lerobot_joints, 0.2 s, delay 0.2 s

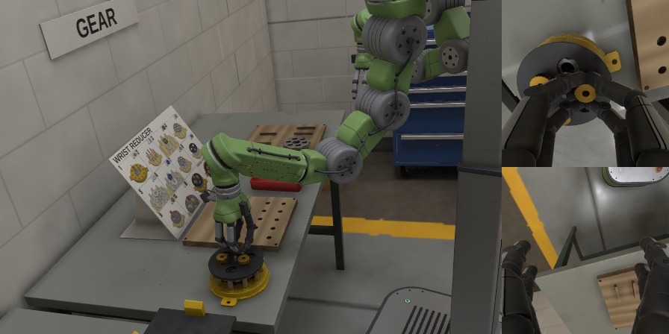R joints 31 -38 93 62 107 162 -14, 377 -371 144, 0 0 -100, 0 100 0, 126, tips 18 -74 147, 18 74 147, -18 74 147, -18 -74 147. L joints 54 13 27 78 111 158 142, 351 572 64, 0 0 -100, -8 -100 0, 0, tips 19 6 146, 18 -6 145, -18 -6 146, -18 6 145. Torso joints 768. Base. Camera -292 1336 761, 54 -72 -44, -83 -54 -14
{"right_j1.pos": 30.7, "right_j2.pos": -37.9, "right_j3.pos": 93.5, "right_j4.pos": 62.2, "right_j5.pos": 107.2, "right_j6.pos": 162.5, "right_j7.pos": -13.5, "right_grip.pos": 100, "right_thumb_x.pos": 18.4, "right_thumb_y.pos": -73.8, "right_thumb_z.pos": 146.7, "right_index_x.pos": 18.4, "right_index_y.pos": 73.6, "right_index_z.pos": 146.7, "right_middle_x.pos": -18.4, "right_middle_y.pos": 73.6, "right_middle_z.pos": 146.7, "right_ring_x.pos": -18.4, "right_ring_y.pos": -73.6, "right_ring_z.pos": 146.7, "left_j1.pos": 54.4, "left_j2.pos": 12.5, "left_j3.pos": 26.5, "left_j4.pos": 77.6, "left_j5.pos": 111.5, "left_j6.pos": 157.9, "left_j7.pos": 142.3, "left_grip.pos": 0, "left_thumb_x.pos": 19.0, "left_thumb_y.pos": 6.0, "left_thumb_z.pos": 145.8, "left_index_x.pos": 18.4, "left_index_y.pos": -5.9, "left_index_z.pos": 145.2, "left_middle_x.pos": -18.4, "left_middle_y.pos": -6.0, "left_middle_z.pos": 145.8, "left_ring_x.pos": -18.4, "left_ring_y.pos": 5.8, "left_ring_z.pos": 145.4, "t1.pos": 768.0, "forward.pos": 0.0, "left.pos": 0.0, "turn_left.pos": 0.0}

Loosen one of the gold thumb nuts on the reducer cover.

{"right_j1.pos": 30.8, "right_j2.pos": -37.9, "right_j3.pos": 93.4, "right_j4.pos": 62.2, "right_j5.pos": 107.3, "right_j6.pos": 162.4, "right_j7.pos": -13.6, "right_grip.pos": 100, "right_thumb_x.pos": 18.4, "right_thumb_y.pos": -73.8, "right_thumb_z.pos": 146.7, "right_index_x.pos": 18.4, "right_index_y.pos": 73.6, "right_index_z.pos": 146.7, "right_middle_x.pos": -18.4, "right_middle_y.pos": 73.6, "right_middle_z.pos": 146.7, "right_ring_x.pos": -18.4, "right_ring_y.pos": -73.6, "right_ring_z.pos": 146.7, "left_j1.pos": 54.4, "left_j2.pos": 11.0, "left_j3.pos": 30.1, "left_j4.pos": 75.7, "left_j5.pos": 110.7, "left_j6.pos": 158.7, "left_j7.pos": 134.2, "left_grip.pos": 0, "left_thumb_x.pos": 18.0, "left_thumb_y.pos": 5.0, "left_thumb_z.pos": 143.8, "left_index_x.pos": 18.4, "left_index_y.pos": -2.0, "left_index_z.pos": 142.8, "left_middle_x.pos": -18.4, "left_middle_y.pos": -1.6, "left_middle_z.pos": 142.4, "left_ring_x.pos": -18.4, "left_ring_y.pos": 1.8, "left_ring_z.pos": 142.9, "t1.pos": 768.2, "forward.pos": 0.0, "left.pos": 0.0, "turn_left.pos": 0.0}
